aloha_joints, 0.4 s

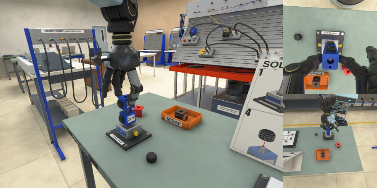R joints 48 54 71 105 -56 66 -66, 700 -2 951, 0 1 -100, -33 94 1, 33, tips 0 -28 175, 30 100 175, 0 28 178, -30 99 175. Torso joints 471. Camera 574 -483 1135, 34 88 -33, 93 -37 -4
[0.835, 0.941, 1.243, 1.837, -0.981, 1.147, -1.144, 0.21, 0.000, -0.028, 0.175, 0.030, 0.100, 0.175, 0.000, 0.028, 0.178, -0.030, 0.099, 0.175, 0.471]

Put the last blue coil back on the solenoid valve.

[0.830, 0.951, 1.223, 1.845, -0.997, 1.125, -1.137, 0.12, 0.000, 0.003, 0.162, 0.030, 0.099, 0.175, 0.000, -0.019, 0.154, -0.030, 0.099, 0.175, 0.471]
